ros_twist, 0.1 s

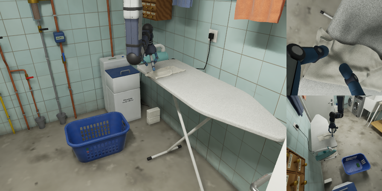R 219 143 958, 15 9 -98, 90 -44 9, 30, tips 0 -23 146, 114 0 129, 0 23 146, -115 0 129. Base. Camera -684 -971 1466, 53 71 -47, 79 -61 -2

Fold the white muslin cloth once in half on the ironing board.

twist: {linear: {x: -0.007, y: -0.008, z: 0.001}, angular: {x: 0.05, y: 0.07, z: -0.08}}
gripper: {position: 0.030}
thumb: {thumb_x: 0.000, thumb_y: 0.000, thumb_z: 0.000}
index: {index_x: 0.000, index_y: 0.000, index_z: 0.000}
middle: {middle_x: 0.000, middle_y: 0.000, middle_z: 0.000}
ring: {ring_x: 0.000, ring_y: 0.000, ring_z: 0.000}
cmd_vel: {linear: {x: 0.000, y: 0.000}, angular: {z: 0.00}}
